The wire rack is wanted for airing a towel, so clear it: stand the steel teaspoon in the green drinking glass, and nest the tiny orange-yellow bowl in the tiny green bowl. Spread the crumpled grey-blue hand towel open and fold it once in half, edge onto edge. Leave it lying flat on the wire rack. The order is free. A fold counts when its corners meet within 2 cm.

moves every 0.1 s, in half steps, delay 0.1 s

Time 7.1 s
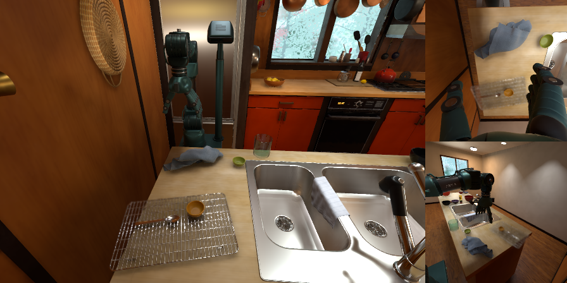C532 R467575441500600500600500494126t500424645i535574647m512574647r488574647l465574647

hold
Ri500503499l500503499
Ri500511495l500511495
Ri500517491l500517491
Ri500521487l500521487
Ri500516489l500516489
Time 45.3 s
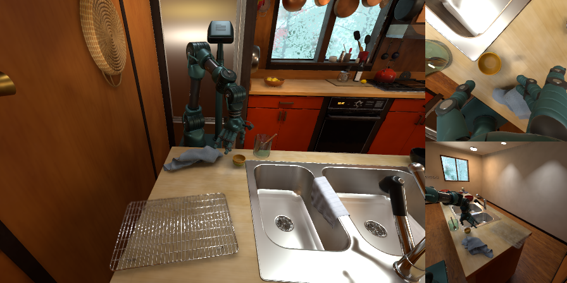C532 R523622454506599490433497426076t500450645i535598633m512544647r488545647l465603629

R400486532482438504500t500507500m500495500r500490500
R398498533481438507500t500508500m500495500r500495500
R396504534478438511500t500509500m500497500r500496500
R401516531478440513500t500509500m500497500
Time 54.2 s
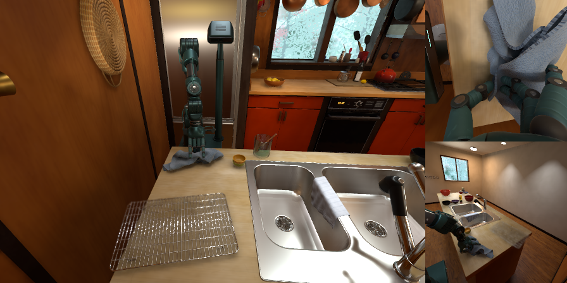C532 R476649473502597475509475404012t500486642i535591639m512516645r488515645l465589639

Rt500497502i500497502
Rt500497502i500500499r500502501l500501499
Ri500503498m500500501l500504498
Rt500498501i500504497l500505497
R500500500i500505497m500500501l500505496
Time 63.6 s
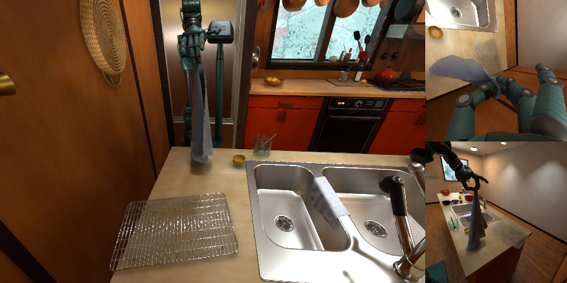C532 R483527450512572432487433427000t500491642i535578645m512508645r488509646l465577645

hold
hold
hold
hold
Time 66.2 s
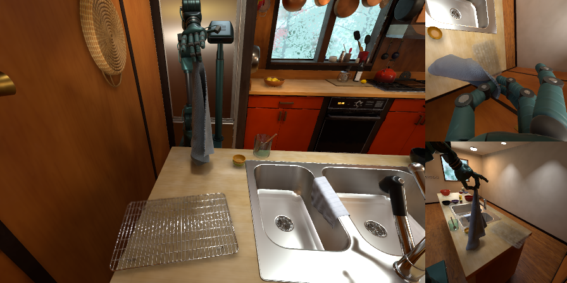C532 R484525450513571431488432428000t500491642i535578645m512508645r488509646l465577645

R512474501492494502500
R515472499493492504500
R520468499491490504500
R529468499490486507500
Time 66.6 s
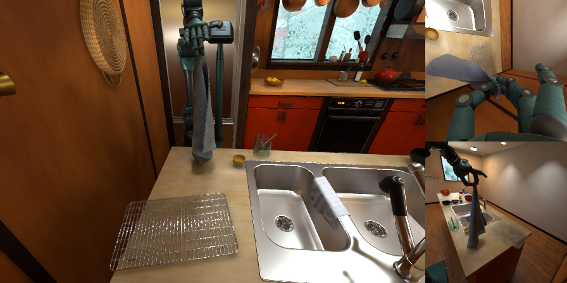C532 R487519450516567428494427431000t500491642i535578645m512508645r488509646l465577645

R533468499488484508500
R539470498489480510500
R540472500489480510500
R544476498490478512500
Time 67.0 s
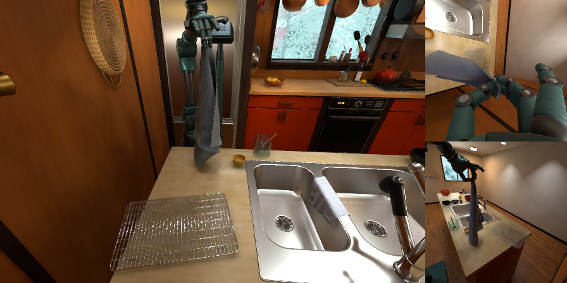C532 R495512450521563425508422437000t500491642i535578645m512508645r488509646l465577645

R546480498490478512500
R545484496490478512500
R542488499490478512500
R538492499492480511500
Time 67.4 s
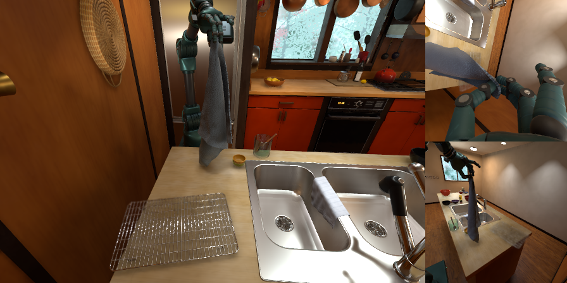C532 R504509449528560425524420445000t500491642i535578645m512508645r488509646l465577645

R533494499494484510500
R529496499495488507500
R524496499496488506500
R515498499498492505500
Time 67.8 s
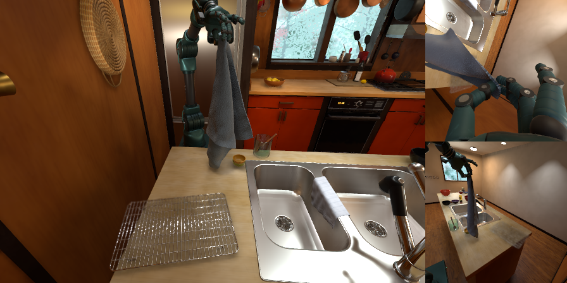C532 R510508449532559425534420451000t500491642i535578645m512508645r488509646l465577645

R511498499499494503500
R508498503
hold
R503500501
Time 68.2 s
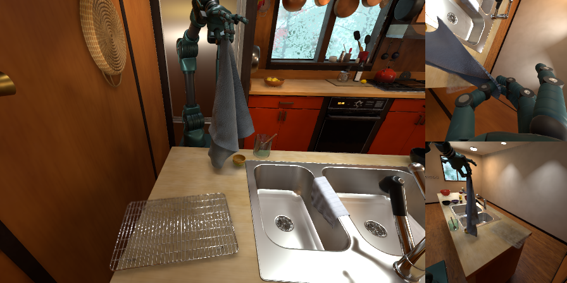C532 R512508449533559426536420453000t500491642i535578645m512508645r488509646l465577645

hold
hold
hold
hold
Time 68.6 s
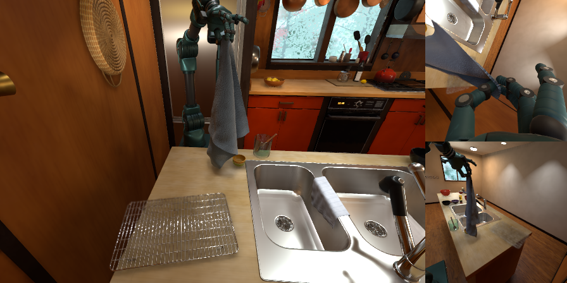C532 R512508449533559426536420453000t500491642i535578645m512508645r488509646l465577645

hold
hold
hold
hold
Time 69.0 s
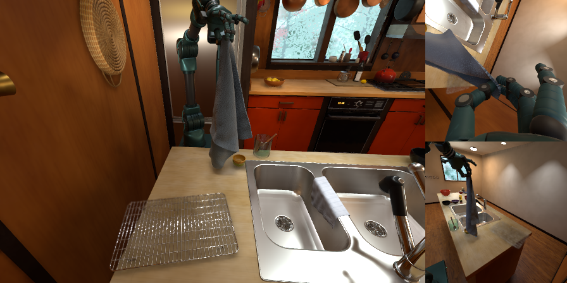C532 R512508449533559426536420453000t500491642i535578645m512508645r488509646l465577645

hold
hold
hold
hold
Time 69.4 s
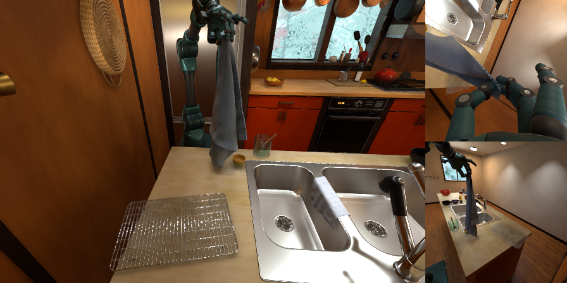C532 R512508449533559426536420453000t500491642i535578645m512508645r488509646l465577645

hold
hold
hold
hold
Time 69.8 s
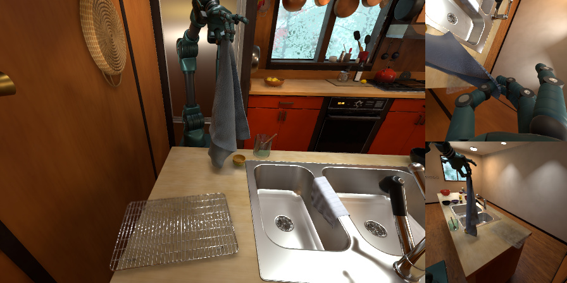C532 R512508449533559426536420453000t500491642i535578645m512508645r488509646l465577645

hold
hold
hold
hold
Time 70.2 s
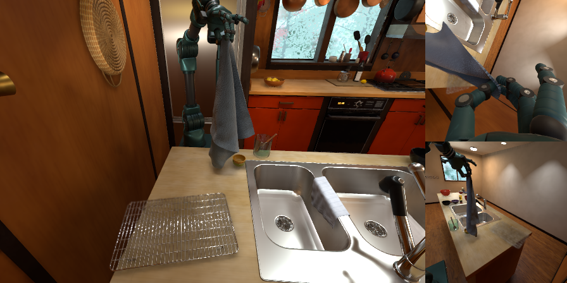C532 R512508449533559426536420453000t500491642i535578645m512508645r488509646l465577645

hold
hold
hold
hold
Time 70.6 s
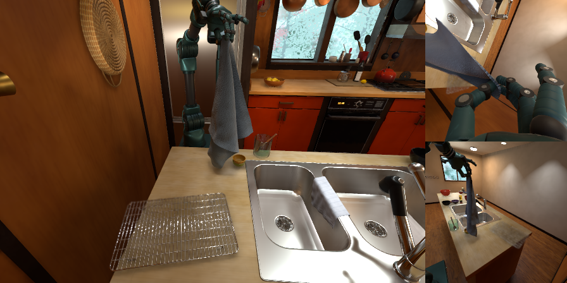C532 R512508449533559426536420453000t500491642i535578645m512508645r488509646l465577645

hold
hold
hold
hold
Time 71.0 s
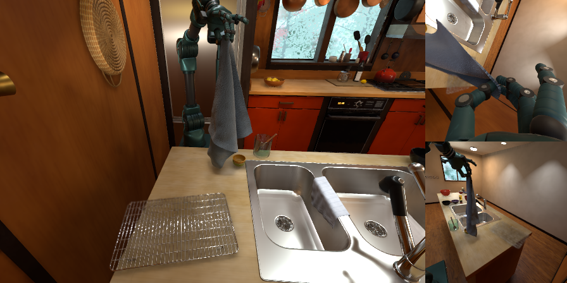C532 R512508449533559426536420453000t500491642i535578645m512508645r488509646l465577645

hold
hold
hold
hold
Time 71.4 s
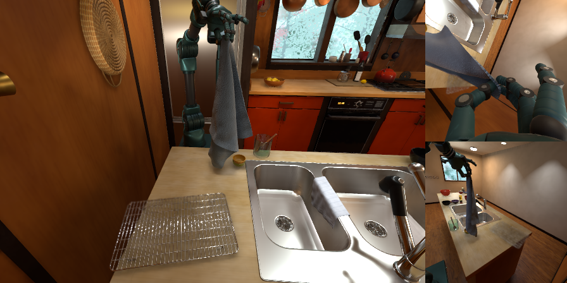C532 R512508449533559426536420453000t500491642i535578645m512508645r488509646l465577645

hold
hold
hold
hold
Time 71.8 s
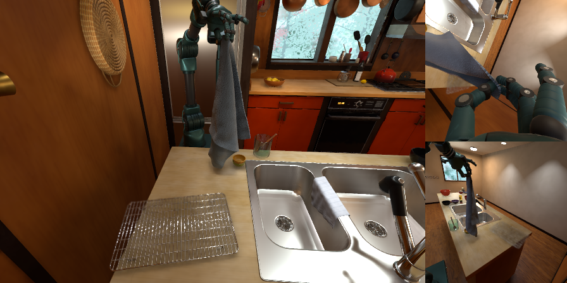C532 R512508449533559426536420453000t500491642i535578645m512508645r488509646l465577645

hold
hold
hold
hold
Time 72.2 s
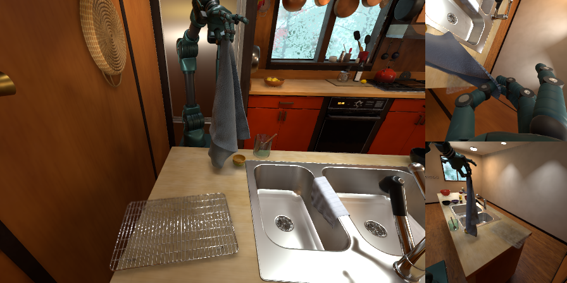C532 R512508449533559426536420453000t500491642i535578645m512508645r488509646l465577645

hold
hold
hold
hold
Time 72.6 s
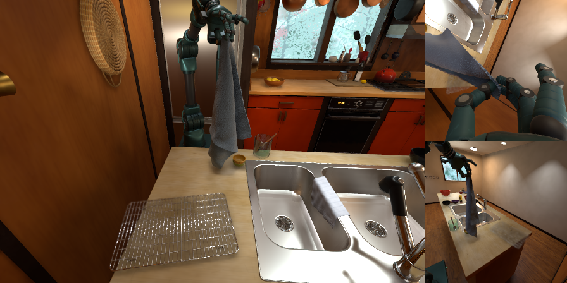C532 R512508449533559426536420453000t500491642i535578645m512508645r488509646l465577645

hold
hold
hold
hold
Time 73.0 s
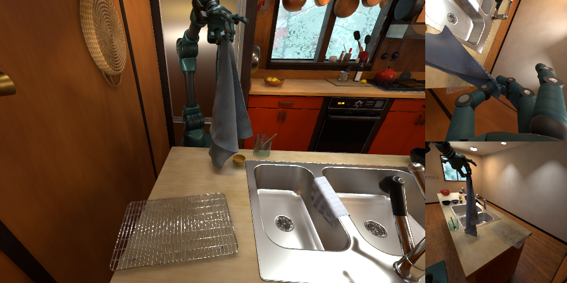C532 R512508449533559426536420453000t500491642i535578645m512508645r488509646l465577645

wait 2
R499500503
R499500507
R497502513
R495502518
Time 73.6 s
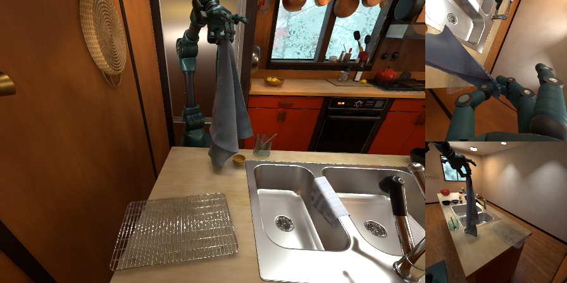C532 R512508450533559426536420453000t500491642i535578645m512508645r488509646l465577645

R493502521501500497500
R494504523
R490512516502502499500
R485522505504502503500
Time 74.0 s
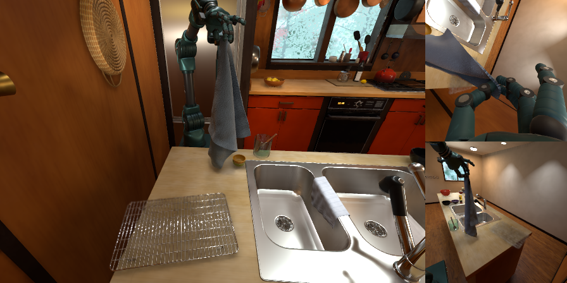C532 R510509454533559426535420452000t500491642i535578645m512508645r488509646l465577645

R477538485504504504500
R467550469504506507500
R462566454505506511500
R457574445506508513500
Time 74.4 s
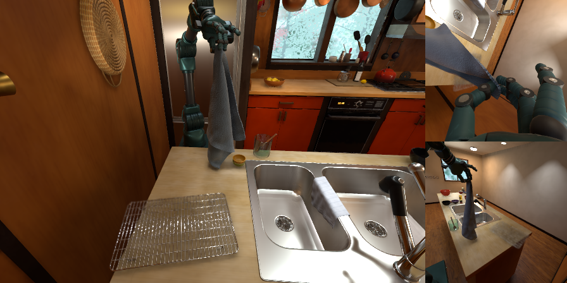C532 R504520449528562427537423448000t500491642i535578645m512508645r488509646l465577645

R456576439508508512500
R456574439508508512500
R452578434508508512500
R454574438507506510500
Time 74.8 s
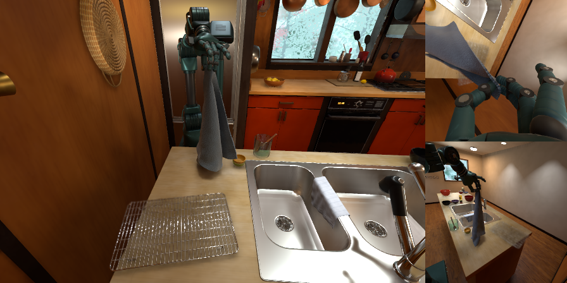C532 R494536436518569429540429442000t500491642i535578645m512507645r488509646l465577645

R453576436509506509500
R454574438509506509500
R456574437509506509500
R453574436508506507500
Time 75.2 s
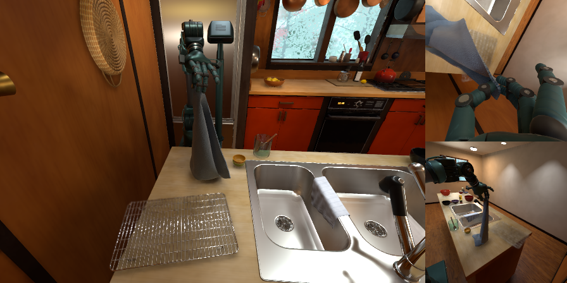C532 R484552423511574434542436436000t500491642i535578645m512507645r488509646l465577645

R453576436510506506500
R453574436509508505500
R456572437508510503500
R453574436510510502500
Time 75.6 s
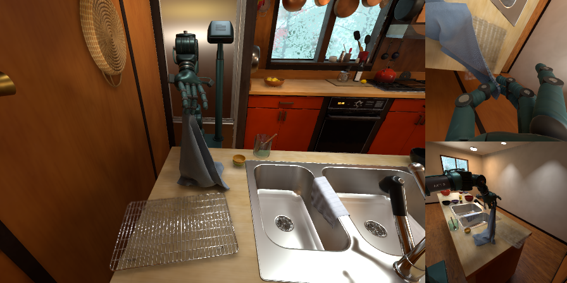C532 R475567409505579438540442429000t500491643i535578645m512507645r488509646l465577645

R453576436509510500500
R453576436509512500500
R456574437508514498500
R453574436507516496500
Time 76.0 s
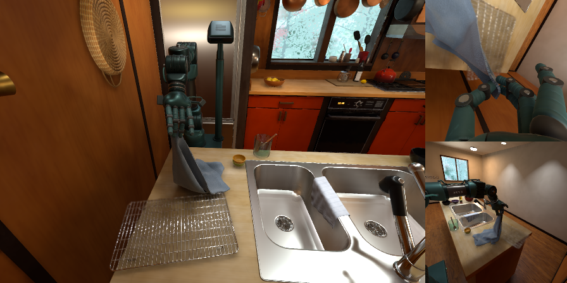C532 R465584396501583444534447422000t500491643i535578645m512507645r488509646l465577645

R453572436506518495500
R453574436507522492500
R455576435505526488500
R454572438505528488500
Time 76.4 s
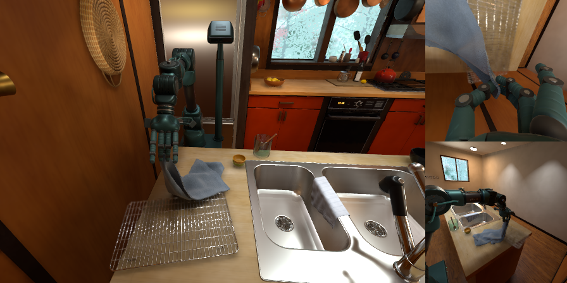C532 R455599383498586448518450416000t500491643i535578645m512507645r488509646l465577645

R452574434505530487500
R452572434502530486500
R450572435500532487500
R451572433499534485500
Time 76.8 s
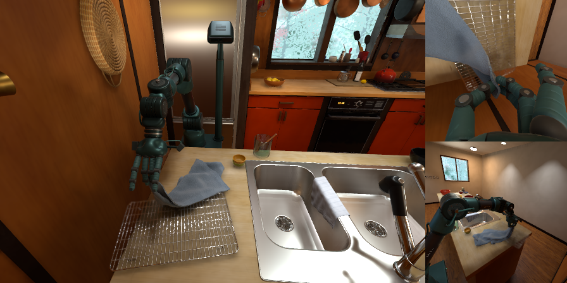C532 R445615369495587452494451413000t500491643i535578645m512507645r488509646l465577645

R452568434499534485500
R454564438497532486500
R457556441496530487500
R458546447496526488500
